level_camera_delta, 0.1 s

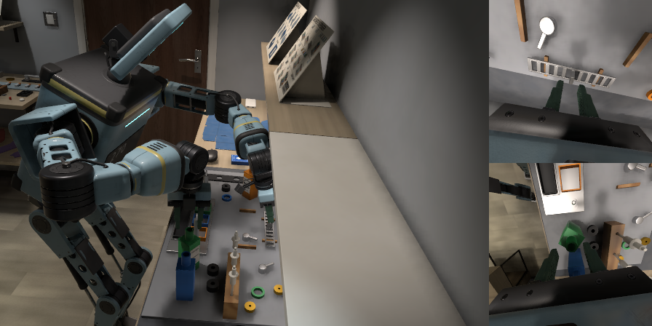R -99 658 863, 0 100 1, 99 0 11, 48. L 152 759 1068, 26 97 -2, 2 1 100, 28. Base. Camera 831, 4 47 88, 100 -8 0

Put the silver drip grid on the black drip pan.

R500500500 L500509500500500500500 B500500500
